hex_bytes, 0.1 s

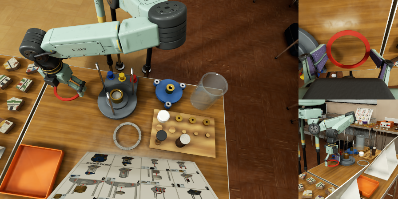R -279 629 332, 0 100 0, -98 0 22, 113. Base. Camera 1457, 7 90 42, 100 -8 0

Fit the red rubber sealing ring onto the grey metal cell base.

8047F970F8008008001BC800800800
